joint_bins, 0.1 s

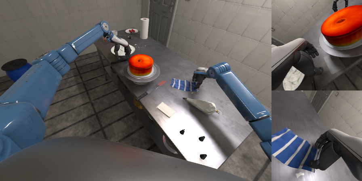R joints 44 38 -40 90 33 -69 33, 878 -314 24, 6 0 -100, 100 -1 6, 72, tips 22 15 175, 30 109 178, 6 109 178, -18 110 172, -40 112 155. L joints 75 37 -65 53 95 -67 -43, 948 332 132, 0 0 -100, -61 79 0, 60, tips 21 -26 177, 30 -107 178, 6 -107 178, -18 -108 172, -39 -110 155. Torso joints 380. Camera 137 19 652, 65 16 -75, 23 -97 0

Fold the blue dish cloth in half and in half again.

128 128 128 127 128 128 128 149 128 128 128 128 128 128 128 128 128 128 128 128 128 128 128 128 128 128 128 128 128 128 112 128 128 128 128 128 128 128 128 128 128 128 128 128 128 128 128
